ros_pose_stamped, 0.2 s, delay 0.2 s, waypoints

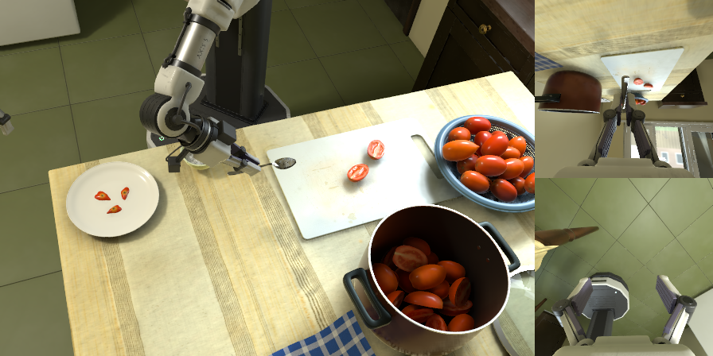R 679 -248 26, 0 0 -100, 0 -100 0, 96. L 600 395 180, -38 59 -71, -85 -53 0, 6. Camera 1168 637 1001, -55 -20 -81, -43 90 7
right_pose: {position: {x: 0.6791, y: -0.2485, z: 0.0263}, orientation: {x: -1.000, y: 0.000, z: 0.001, w: 0.000}}
right_gripper: {position: 0.0960}
left_pose: {position: {x: 0.5997, y: 0.3950, z: 0.1798}, orientation: {x: -0.809, y: 0.447, z: 0.335, w: 0.182}}
left_gripper: {position: 0.0059}

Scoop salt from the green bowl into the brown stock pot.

right_pose: {position: {x: 0.6794, y: -0.2482, z: 0.0270}, orientation: {x: -1.000, y: 0.000, z: 0.001, w: 0.000}}
left_pose: {position: {x: 0.6108, y: 0.4818, z: 0.2187}, orientation: {x: -0.776, y: 0.502, z: 0.321, w: 0.207}}
left_gripper: {position: 0.0000}
